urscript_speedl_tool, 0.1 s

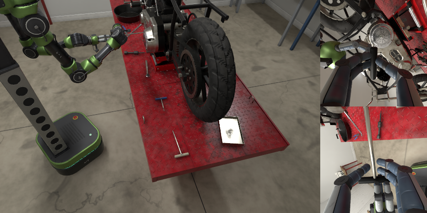R -283 828 1384, -17 71 69, 17 71 -69, 14, tips 0 -16 145, 12 15 147, -12 15 147. L -331 843 1367, 97 0 24, -18 67 72, 9, tips 0 13 144, 12 -13 145, -12 -12 145. Base. Camera 1906, 2 76 65, 100 -2 0

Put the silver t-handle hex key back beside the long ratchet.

speedl(in_tool([0.000, 0.000, 0.000, 0.00, 0.00, 0.00]), a=5) # right
rq_move(246) # right
set_thumb([0.000, 0.026, 0.000]) # right
set_index([0.000, -0.026, 0.000]) # right
set_middle([0.000, -0.027, -0.001]) # right
speedl(in_tool([0.000, 0.000, 0.000, 0.00, 0.00, 0.00]), a=5) # left
rq_move(255) # left
set_thumb([0.000, 0.000, 0.000]) # left
set_index([0.000, 0.000, 0.000]) # left
set_middle([0.000, 0.000, 0.000]) # left
set_base([0.000, 0.000, 0.00])
